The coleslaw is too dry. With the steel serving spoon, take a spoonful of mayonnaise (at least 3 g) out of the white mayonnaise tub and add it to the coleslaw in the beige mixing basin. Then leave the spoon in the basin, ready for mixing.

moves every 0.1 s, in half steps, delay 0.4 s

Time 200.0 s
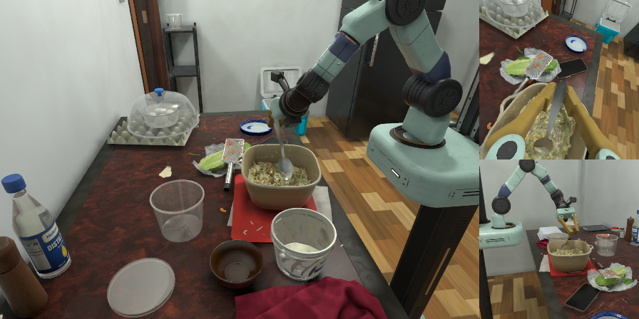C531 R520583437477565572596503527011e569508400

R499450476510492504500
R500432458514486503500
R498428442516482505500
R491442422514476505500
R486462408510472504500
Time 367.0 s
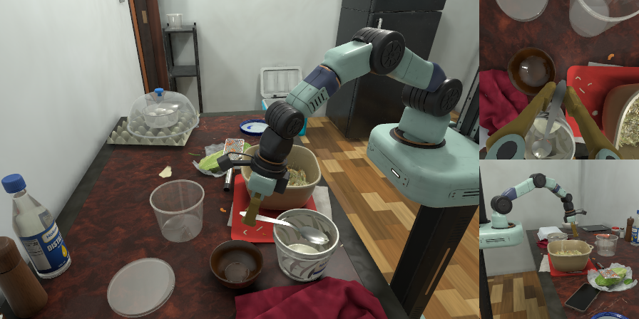C531 R502607366476597500526506596014e557526385

hold
hold
hold
hold
hold
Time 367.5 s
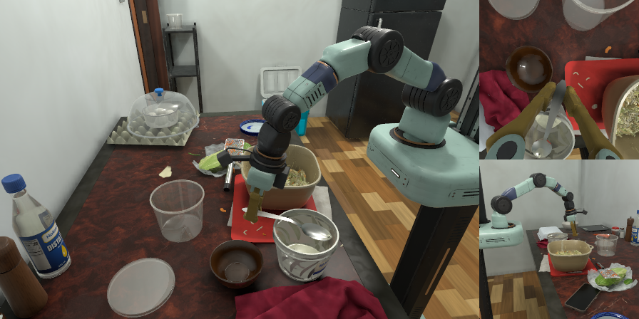C531 R503606367480598500531506595014e557525385

hold
hold
R498496500502500508500
R496490502505500516500
R494486500507498524500
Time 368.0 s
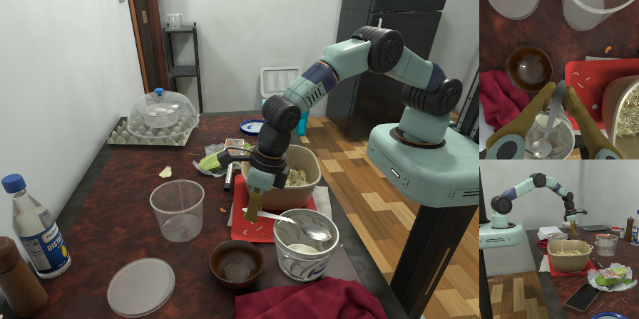C531 R503606367480598500531506595014e557525385

R494482500509496530500
R494482496509494532500
R492482492507492530500
R492482490507490530500
R492482490509490530500
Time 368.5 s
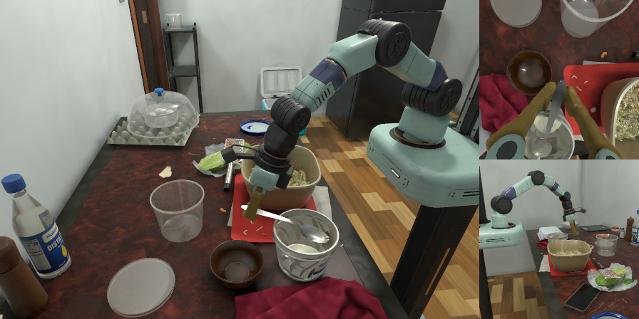C531 R502604367470595503530506595014e560522385

R496484490509490530500
R500486492507490532500
R504484492505492532500
R508484492505494532500
R508488492505496526500
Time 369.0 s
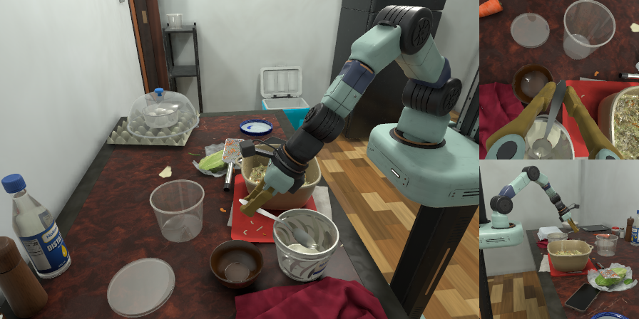C531 R500599366444582507521506598014e566517382

R506494494503496518500
R504496498500498510500
hold
R500500500
hold
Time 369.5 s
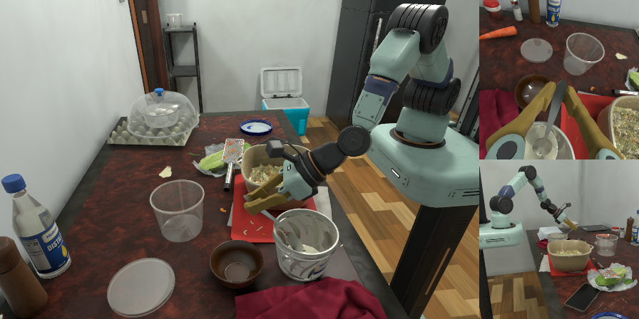C531 R502596363423564507513504599014e569516378

hold
hold
hold
hold
hold
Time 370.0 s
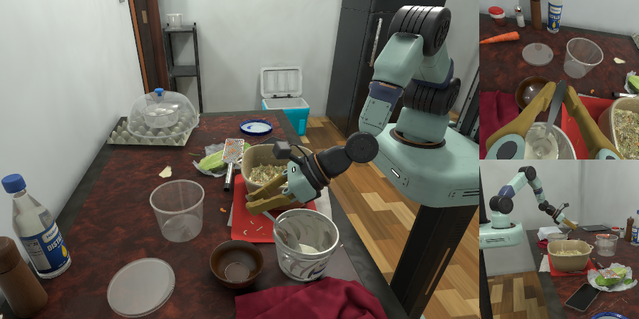C531 R502595363420560507512504599014e569517377

hold
hold
hold
hold
R506506494502494506500
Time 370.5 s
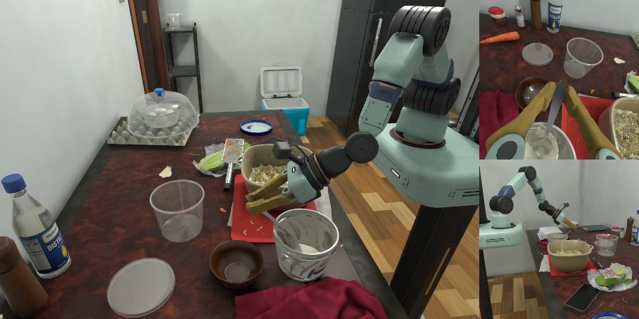C531 R502595363420560507512504599014e569517377

R511512486502490512500
R514516487500492510500
R510516494
R498516500500500492500
R482516505499500482500
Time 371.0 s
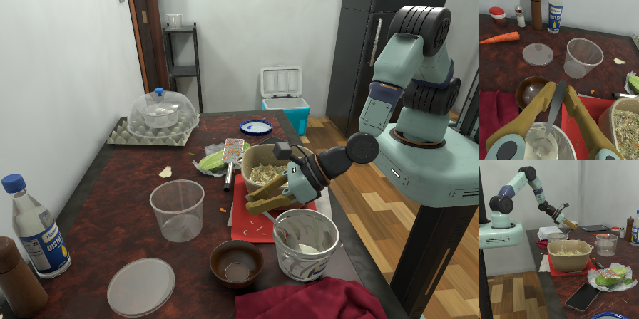C531 R502596362419559506510503599014e569517376

R470518507497500474500
R468520507495500470500
R472522505495500470500
R478520503497500472500
R492516498497498476500
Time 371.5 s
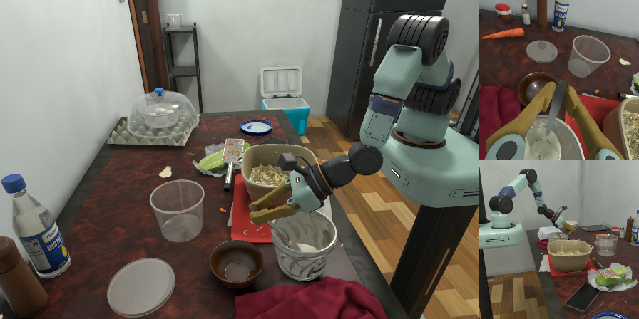C531 R503600361420560504507503600014e568520375

R508514496497498480500
R516512497497500484500
R516512499497500484500
R516512499497500486500
R514510499497500486500
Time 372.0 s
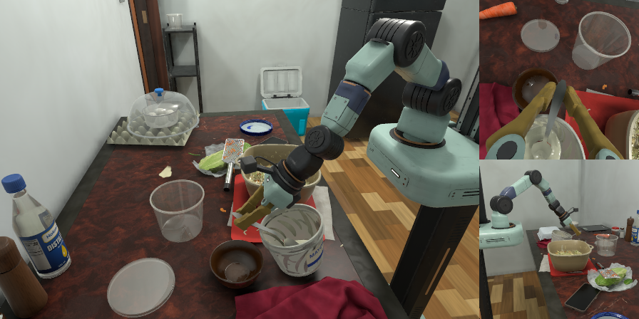C531 R497606362439579501508505600014e562522380

R502506502499500484500
R490502502499500480500
R486502503497500478500
R490502500495500478500
R496500500497498484500
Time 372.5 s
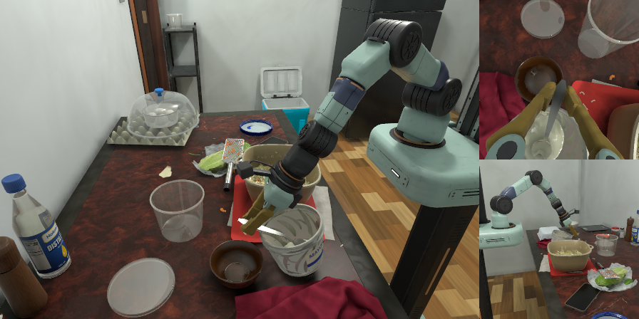C531 R500608361450586499509507599014e562522381

R502496498498498490500
R508494498498500494500
R512494498500500496500
R514496499500500496500
R512498500500502496500
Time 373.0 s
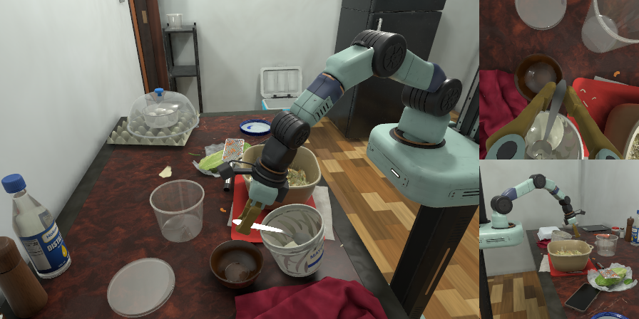C531 R498609362466594497510507599014e557527383

R506498506500506494500
R500496512500512490500
R501496518498516490500
R507494520498520492500
R511492520498520492500
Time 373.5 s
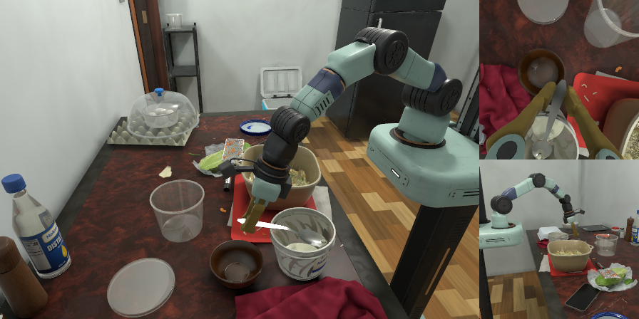C531 R501607361470595496511508599014e558525383

R511492518498520492500
R506496512
hold
hold
hold
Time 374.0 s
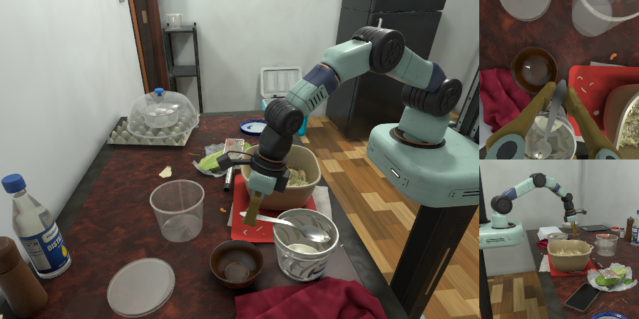C531 R503606366478597498528508596014e557525385

hold
hold
hold
hold
hold
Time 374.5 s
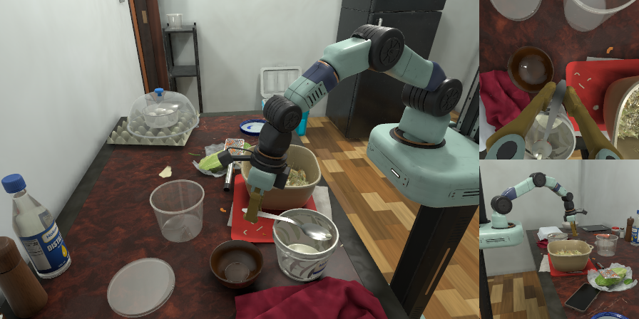C531 R503606367479598499531508595014e557525386

hold
hold
hold
hold
hold
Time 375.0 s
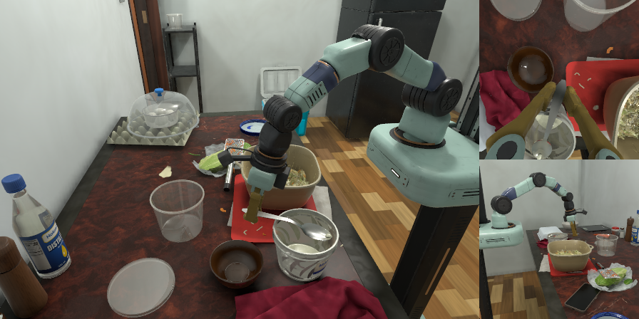C531 R503606367479598499531508595014e557525386

hold
hold
hold
hold
hold
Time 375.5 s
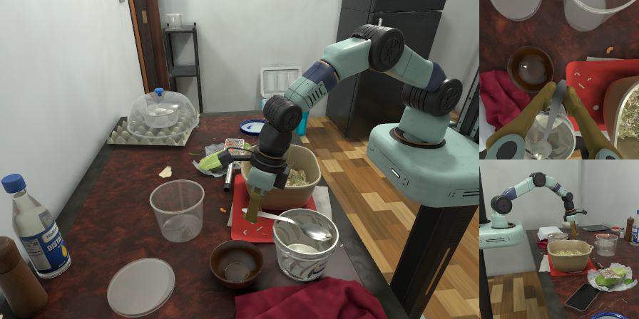C531 R503606367479598499531508595014e557525386

hold
hold
hold
hold
hold
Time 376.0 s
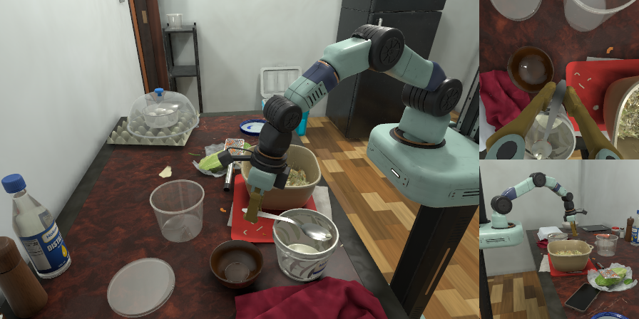C531 R503606367479598499531508595014e557525386

hold
hold
hold
hold
hold
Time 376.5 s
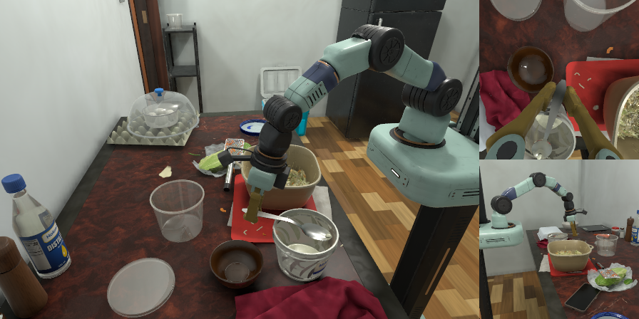C531 R503606367479598499531508595014e557525386

hold
hold
hold
hold
hold
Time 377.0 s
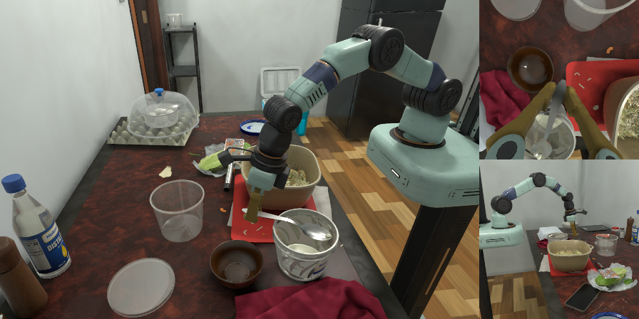C531 R503606367479598499531508595014e557525386

hold
hold
hold
hold
hold
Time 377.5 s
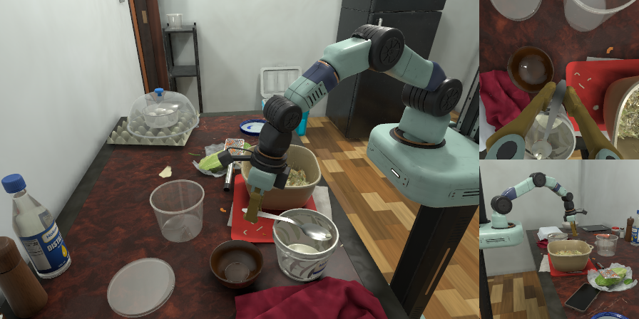C531 R503606367479598499531508595014e557525386

hold
hold
hold
hold
hold
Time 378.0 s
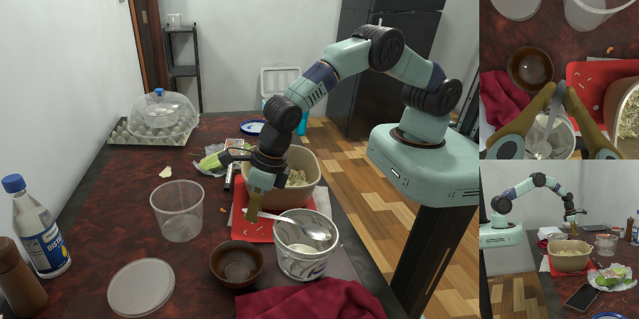C531 R503606367479598499531508595014e557525386

hold
R491494516498510496500
R481490533496520492500
R478486547494528490500
R482484557494532490500
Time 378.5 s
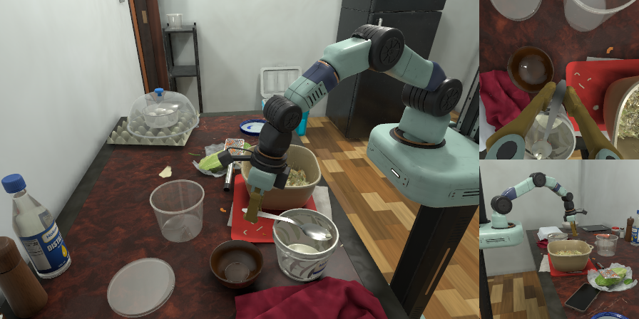C531 R503606367479598499531508595014e557525386

R490482562494536492500
R500484564496538494500
R511486570500538496500
R519486577500538498500
R525488589500536498500
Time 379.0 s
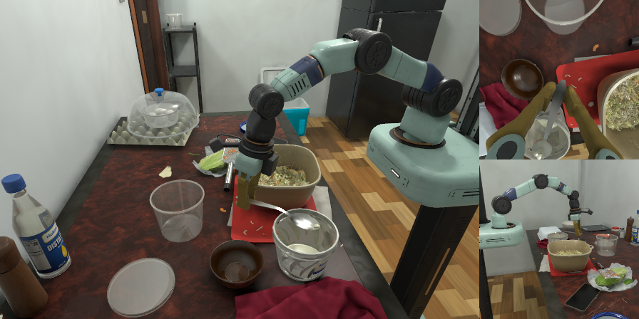C531 R499602378485599497551510585014e554526393

R530490599500534498500
R532492605502530498500
R532496605502526498500
R532498605502524498500
R532498605504524498500
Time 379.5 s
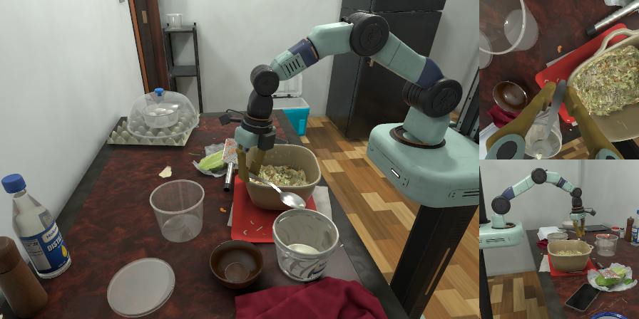C531 R502599396487599499575511565014e557520401

R532496607506522500500
R530496607508520502500
R526494605514520503500
R518490597520520505500
R509488574522516505500
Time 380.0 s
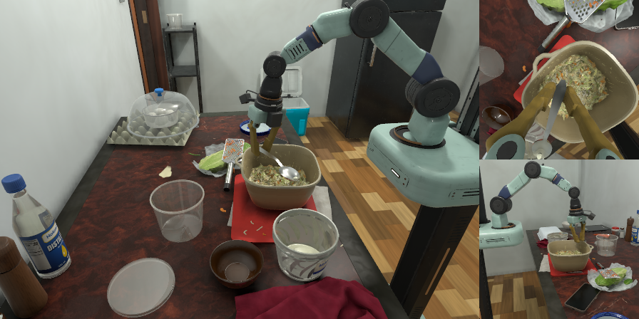C531 R511598424488599502589510544014e562515413

R502490546520510505500
R499494520
R498498506
R500500500502500500500
hold
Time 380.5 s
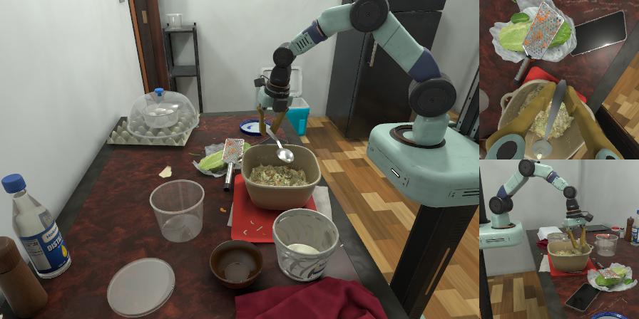C531 R517595450485597517596510528014e566513421

R500500500
hold
hold
hold
R498492500508500502500
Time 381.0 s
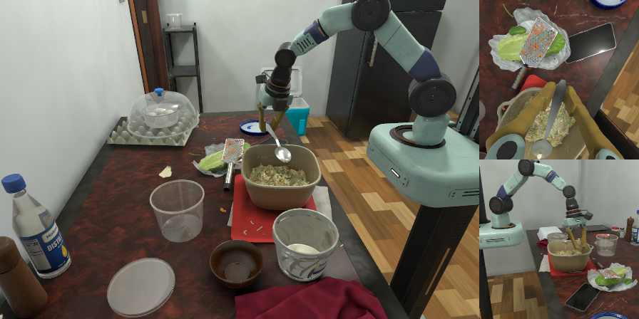C531 R517595452484596522596509527014e566513420

R498484502520500503500
R496478500528502507500
R496474496534502509500
R496472492536500509500
R496472490536500509500
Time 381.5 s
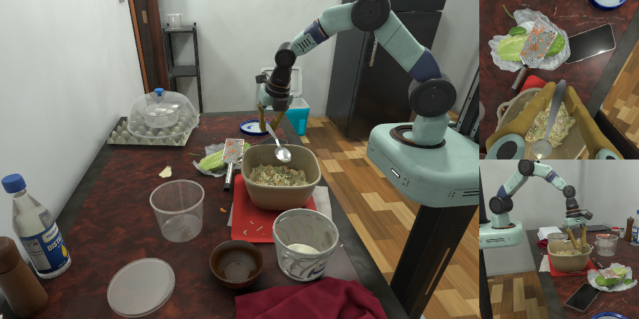C531 R517595452484596524596509527014e566512420

R496474488536502509500
R495476486538502509500
R497480484538502509500
R497482480536502511500
R497484476536502511500
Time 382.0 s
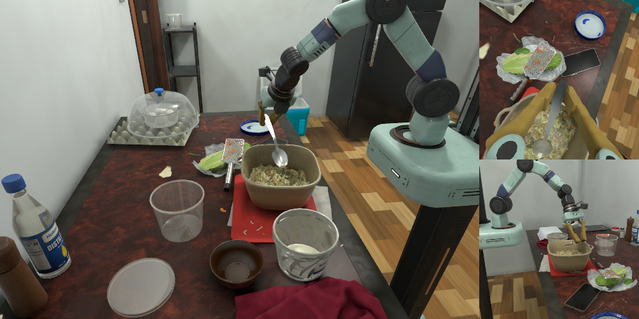C531 R516587450478581554595507529014e568508410

R499488474536502509500
R499496472536502509500
R501504470536500509500
R501522476528500507500
R503538480518500505500
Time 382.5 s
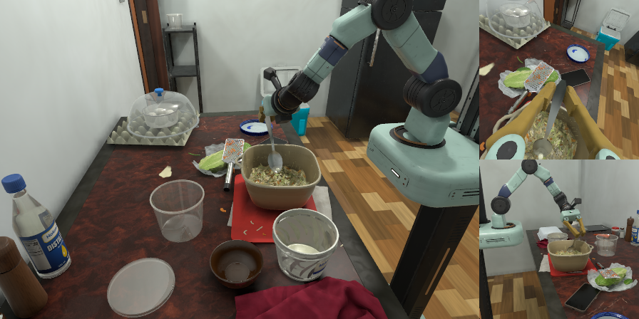C531 R515582445473558577595504530014e565511402

R507532468512500504500
R510514452510500502500
R512484448508502502500
R512460453508502502500
R507448474
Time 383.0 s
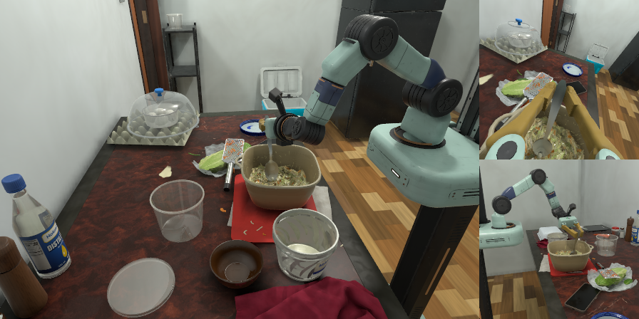C531 R515586438471532590595502530014e556523392

R502446494498500500500
R500454504496500498500
R500466506496500498500
R500482504
hold
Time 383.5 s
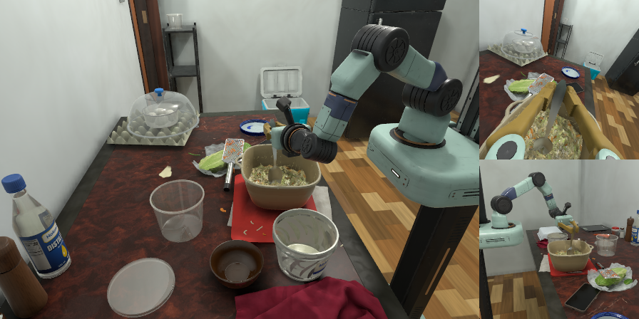C531 R518580427470524592595502530014e560521385

hold
hold
hold
hold
hold
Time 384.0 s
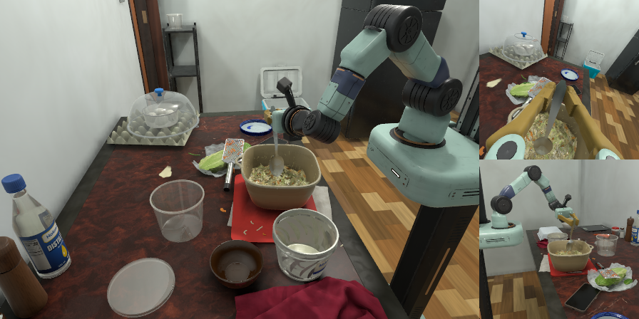C531 R518573428470527592595502530014e563517387

hold
hold
hold
hold
hold
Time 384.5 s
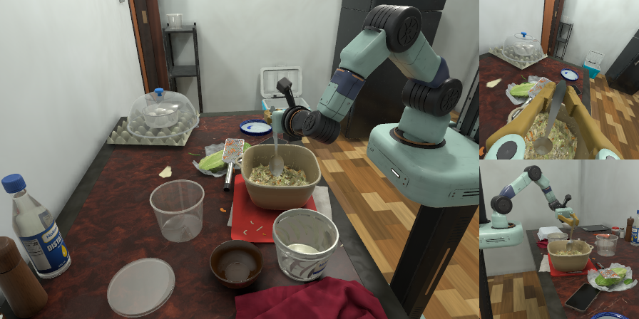C531 R518574428470527592595502530014e563517386

R500486496494494498500
R498470492486486497500
R497458484480480495500
R497454472480474493500
R494464446484470493500
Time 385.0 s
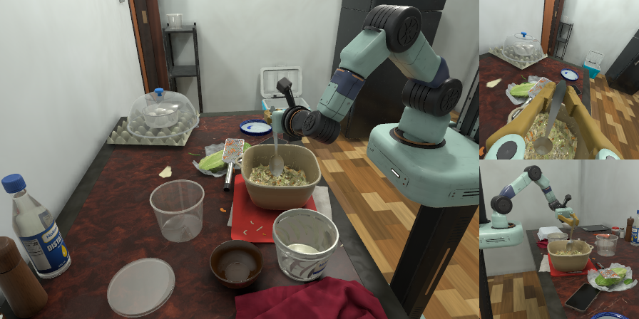C531 R518573427470527591595501531014e564515387

R493476422488468494500
R490486402492466496500
R490494394496466498500
R492500392498466500500
R492504390498466500500
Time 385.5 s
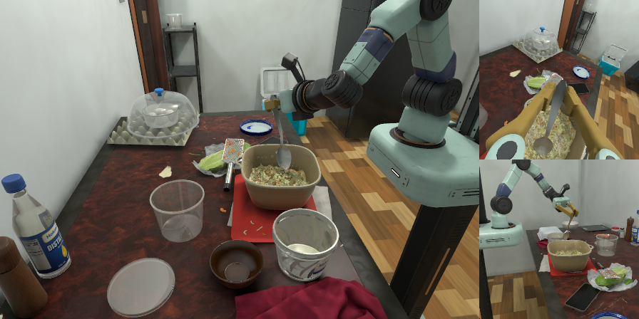C531 R516563418453544577586503551014e579504391

R492506390498466498500
R490512392498466496500
R486526400496464496500
R483542413496462496500
R476564437496460492500
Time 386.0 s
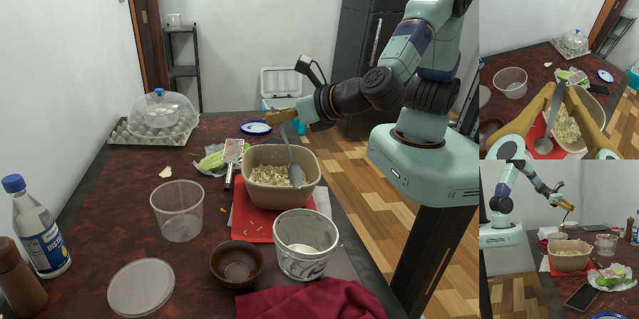C531 R514562393434546559568504573014e582504386

R468584459494462488500
R467596473493462486500
R469600479493464486500
R477586485494470488500
R486562491496478490500
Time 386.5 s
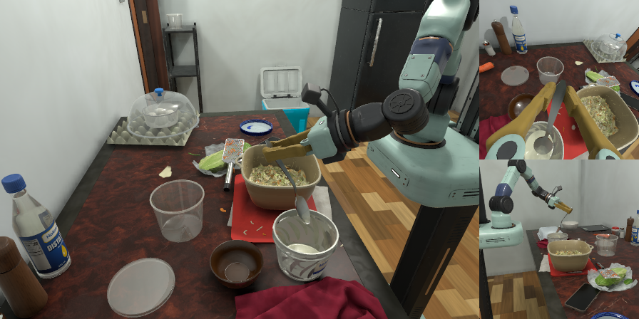C531 R510571369421550535542503591014e581508379

R494534496
R498512500498496498500
R500502500
hold
hold
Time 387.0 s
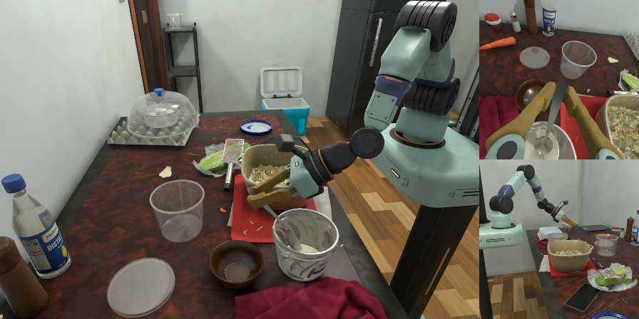C531 R503593363420559510515505599014e571515377

hold
hold
hold
hold
hold
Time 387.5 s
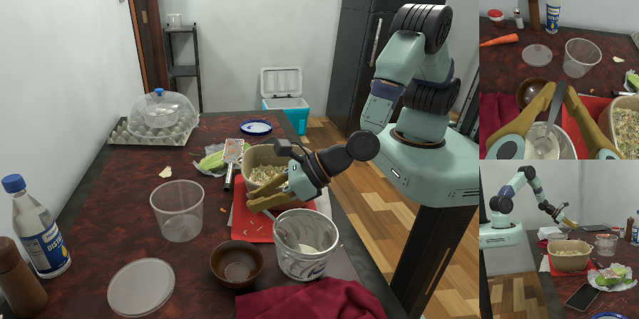C531 R502594363420560508513505599014e570516377

hold
hold
hold
R502506492500492500500
R503510484500484500500
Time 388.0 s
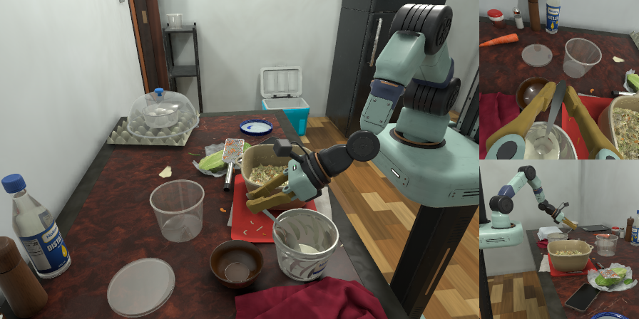C531 R502594363420560508514505599014e570516377

R505512480500478502500
R505514480500480502500
R508516488500488502500
R508516496500494500500
R496516500500498492500
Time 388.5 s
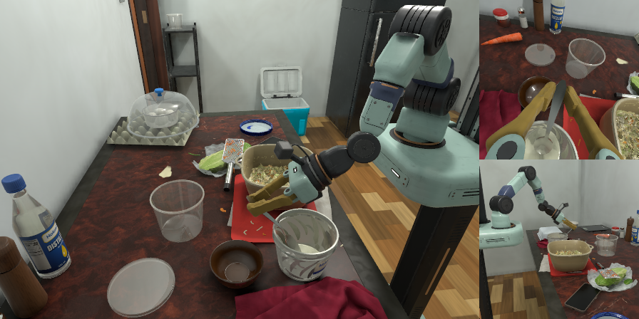C531 R503595361420560503508505600014e570516377

R482516503499500480500
R472518505499502474500
R468518505499500472500
R474518503499500472500
R480516501499500476500
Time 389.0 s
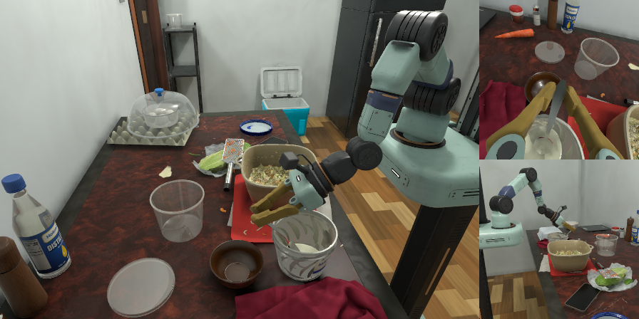C531 R504600358420560495498505600014e568518376

R488516498499500478500
R500514498499498480500
R510512498499498482500
R516512499499500484500
R518512499499500484500
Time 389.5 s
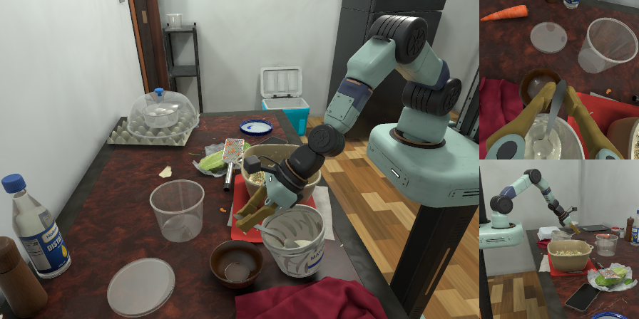C531 R497605360438578495500506600014e563521380

R518512499499500484500
R510510502499500484500
R492506504499502478500
R484502501499500474500
R488500496497498478500
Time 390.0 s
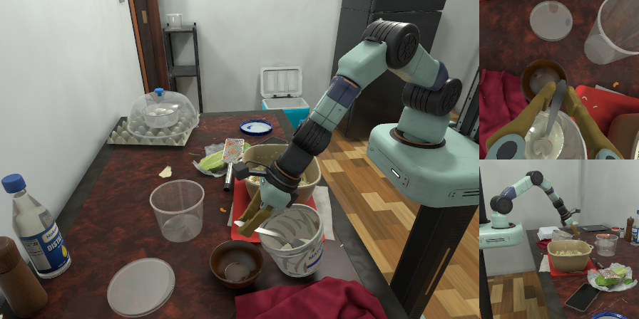C531 R499608359451587494501507600014e561523381

R496496498497498486500
R504494500500500490500
R510494500500500494500
R514496499500500494500
R512498502500502494500
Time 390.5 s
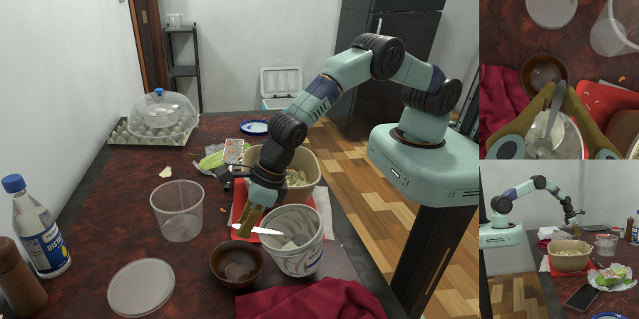C531 R498609359468595493503508600014e556528383

R506498508500508492500
R503496516500514490500
R503494524498524490500
R507494530498530492500
R513494534500532492500
